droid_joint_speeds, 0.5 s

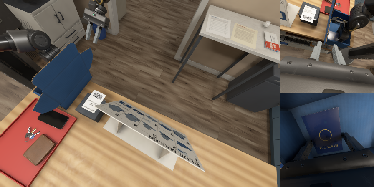R joints 100 -11 -117 75 -65 17 -3, 524 42 21, 0 0 -100, 0 -100 0, 94. L joints 113 34 -118 69 -44 59 -118, 637 207 241, -6 -71 -70, -100 0 9, 33. Torso joints 755. Base. Camera 1047 -154 677, -13 41 -90, 90 42 7

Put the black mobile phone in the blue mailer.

[0.32, 0.16, 0.19, 0.26, -0.16, 0.18, 0.07, 0.17, 0.00, 0.00, 0.00, -0.01, 0.00, 0.00, 0.00, 0.70, 0.000, 0.000, 0.000, 0.000]
